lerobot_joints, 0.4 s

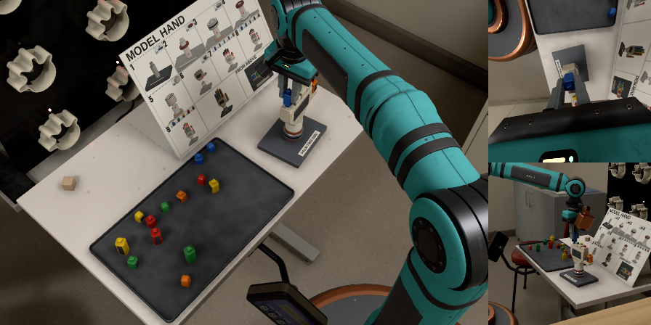R joints 45 -6 110 0 76 53, 436 -374 204, 0 1 -100, 99 -13 0, 19. Camera 155 405 1089, 26 -52 -81, -90 -44 -1
{"j1.pos": 45.0, "j2.pos": -5.8, "j3.pos": 109.6, "j4.pos": 0.2, "j5.pos": 76.3, "j6.pos": 52.6, "grip.pos": 17}

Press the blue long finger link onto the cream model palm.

{"j1.pos": 45.0, "j2.pos": -5.8, "j3.pos": 110.1, "j4.pos": 0.0, "j5.pos": 75.4, "j6.pos": 52.2, "grip.pos": 10}
